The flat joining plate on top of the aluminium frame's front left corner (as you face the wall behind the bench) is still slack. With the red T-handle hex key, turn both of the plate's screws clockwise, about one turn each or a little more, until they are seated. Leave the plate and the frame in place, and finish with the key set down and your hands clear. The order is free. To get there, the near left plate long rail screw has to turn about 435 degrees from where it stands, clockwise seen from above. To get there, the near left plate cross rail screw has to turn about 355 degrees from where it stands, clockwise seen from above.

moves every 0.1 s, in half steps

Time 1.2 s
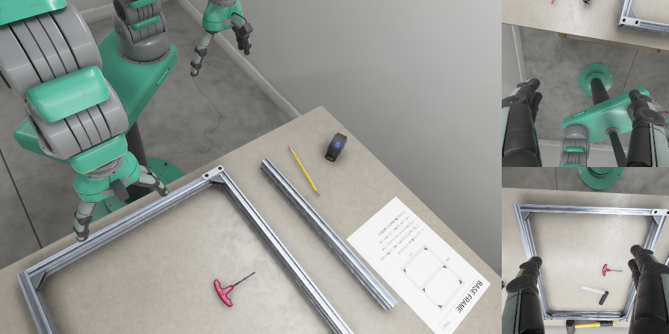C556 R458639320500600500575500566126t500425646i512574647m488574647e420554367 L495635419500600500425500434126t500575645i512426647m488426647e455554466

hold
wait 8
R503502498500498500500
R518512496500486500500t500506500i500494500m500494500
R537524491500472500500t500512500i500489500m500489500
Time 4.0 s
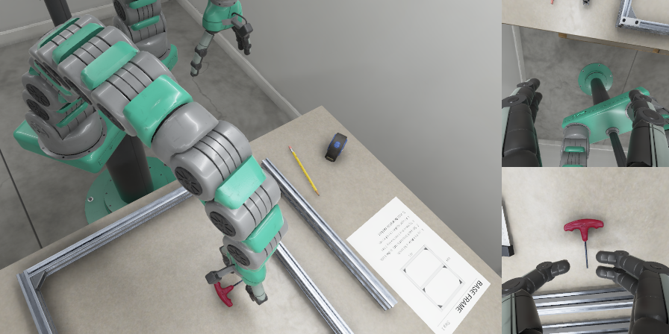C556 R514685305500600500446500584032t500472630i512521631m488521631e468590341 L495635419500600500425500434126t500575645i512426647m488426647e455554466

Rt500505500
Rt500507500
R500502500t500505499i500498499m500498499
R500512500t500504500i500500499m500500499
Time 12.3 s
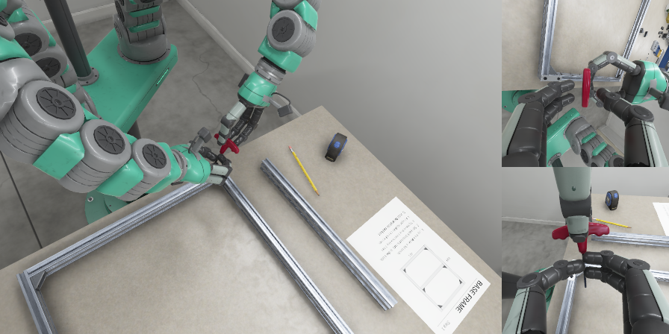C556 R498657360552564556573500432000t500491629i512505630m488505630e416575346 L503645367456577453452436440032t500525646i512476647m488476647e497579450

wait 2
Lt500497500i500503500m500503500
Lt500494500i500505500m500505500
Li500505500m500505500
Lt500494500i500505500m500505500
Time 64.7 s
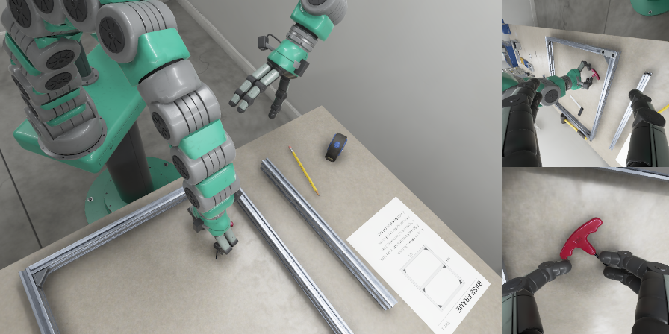C556 R496697333501600500573499432040t500473630i512526631m488533629e465585368 L517633379455575450557566548126t500575645i512426647m488426647e503583458

Rt500500501i500501500m500495502
Rt500501499i500499500
R500494500t500503498m500494502
R501482502m500495502
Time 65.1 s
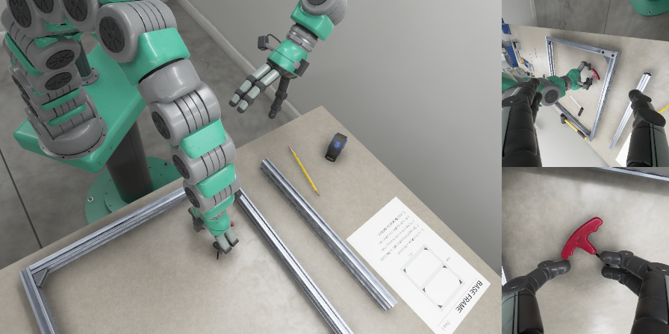C556 R496697333500600500573499432038t500472630i512526631m488528630e464584368 L517633379455575450557566548126t500575645i512426647m488426647e503583458

R498456504
R493432504m500499500e481466526
R485420509
R479420515
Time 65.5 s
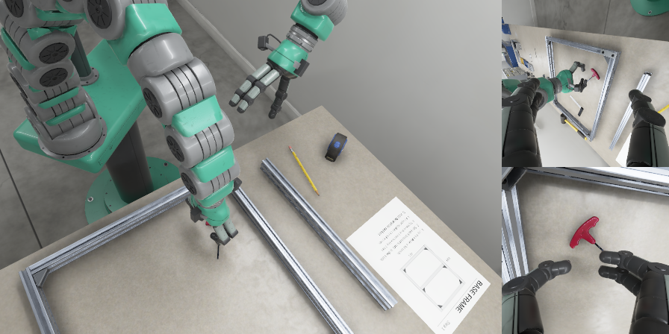C556 R494684334501600499573499432036t500473629i512526631m488525631e460578373 L517633379455575451557566548126t500575645i512426647m488426647e503583458

R473424521
R473430521
R477440516
R484458512
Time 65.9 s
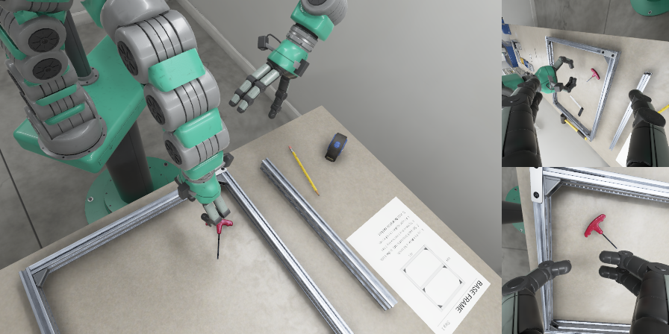C556 R489669338501600499573499432036t500473629i512526631m488526631e452569380 L517633379455575451557566548126t500575645i512426647m488426647e503583458

R491480505
R497494502
hold
hold
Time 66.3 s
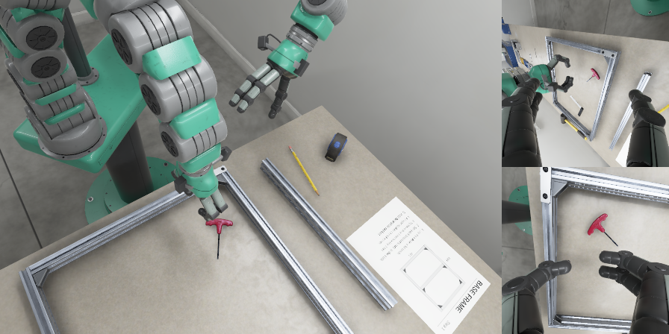C556 R488666339501600500573499432036t500473629i512526631m488526631e451567381 L517633379455575450557566548126t500575645i512426647m488426647e503583458

hold
hold
hold
hold
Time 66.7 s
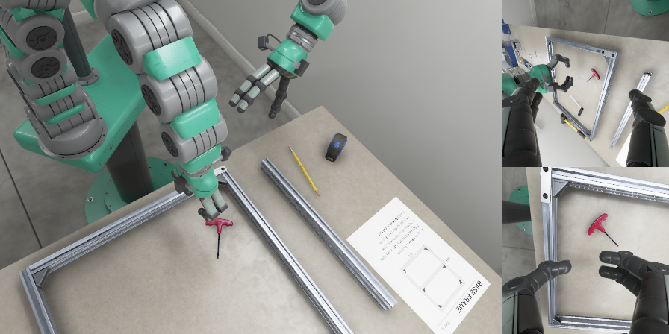C556 R488666339500600500573500432036t500473629i512526631m488526631e451568381 L517633379455575450557566548126t500575645i512426647m488426647e503583458

hold
hold
hold
hold
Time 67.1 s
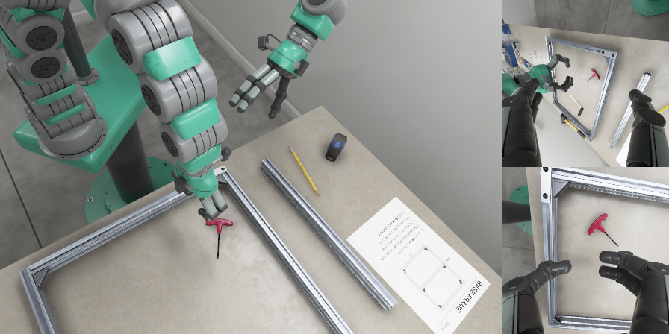C556 R488666339500600500573500432036t500473629i512526631m488526631e451568381 L517633379455575450557566548126t500575645i512426647m488426647e503583458

done
